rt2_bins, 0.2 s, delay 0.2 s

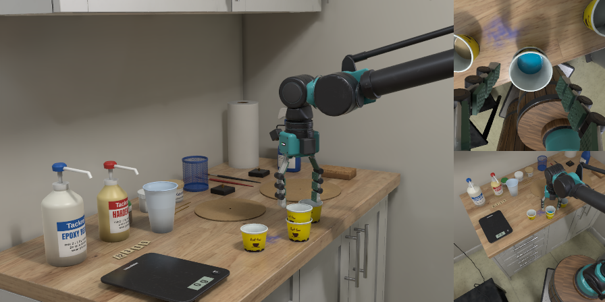R 549 279 104, 0 0 -100, 19 -98 0, 80. Camera -757 766 525, 95 -23 -21, -24 -97 -2

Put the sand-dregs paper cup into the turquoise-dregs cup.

0 126 135 155 128 128 126 78
